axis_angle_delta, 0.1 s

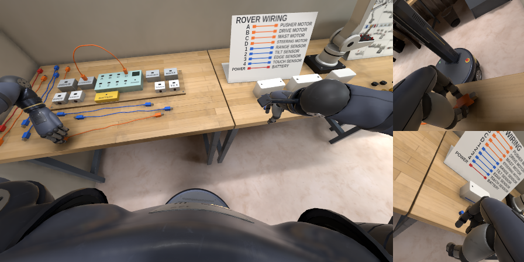R 440 -233 899, 1 -8 -100, 100 0 1, 17, tips 15 24 125, 15 69 126, 6 43 74, -10 40 66, -21 39 60. L 341 594 780, -1 0 -100, 77 63 0, 3, tips 16 -35 124, 16 -60 125, 6 -45 62, -10 -43 56, -22 -42 51. Base. Camera 117 5 1297, 51 4 -86, 8 -100 0

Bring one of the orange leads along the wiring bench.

right position: 0.0 0.0 0.0; thumb: 0.0 0.0 0.0; index: 0.0 0.0 0.0; middle: 0.0 0.0 0.0; ring: 0.0 0.0 0.0; little: 0.1 0.0 -0.1
left position: 0.0 0.0 0.0; rotation: 0.79 -0.49 0.37 0.1; gripper: 0.1; thumb: 0.0 -0.8 -0.2; index: 0.0 0.8 -0.3; middle: 0.0 0.0 0.0; ring: 0.0 0.1 0.0; little: 0.0 0.0 0.0
base: 0.0 0.0 0.0
